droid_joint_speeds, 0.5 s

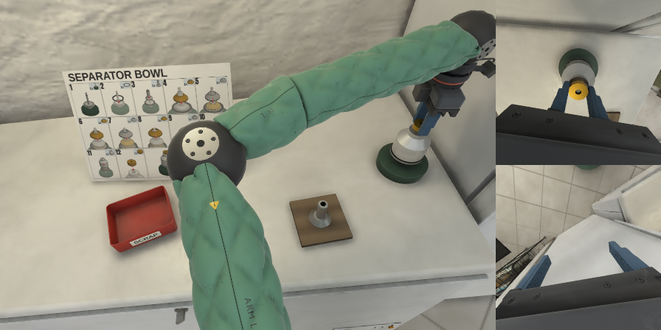R joints 95 51 -66 109 -77 115 -118, 692 -263 238, 0 0 -100, 0 100 0, 110. L joints 108 32 -97 87 105 -93 153, 853 115 153, 0 0 -100, -99 -14 0, 32. Torso joints 505. Camera 285 348 662, 59 21 -78, 24 -97 -8

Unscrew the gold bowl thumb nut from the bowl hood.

[0.00, 0.00, 0.00, 0.00, 0.00, 0.00, 0.00, 0.00, -0.01, 0.01, 0.01, 0.01, -0.01, -0.01, -0.12, 0.61, 0.000]
